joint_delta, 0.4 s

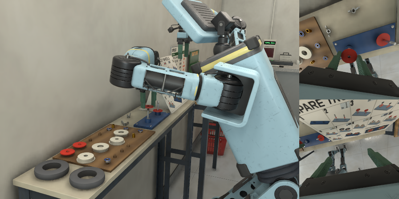R joints 17 129 44 113 -44 97 -135, 365 -300 285, 0 0 -100, 0 -100 0, 110. L joints 129 21 -88 109 -79 92 -122, 424 35 87, 0 0 -100, -50 -86 0, 47. Torso joints 380. Base. Camera -41 1190 421, 36 -90 -24, -93 -38 2

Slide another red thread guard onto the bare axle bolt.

L494500495503492495501490 B500500500
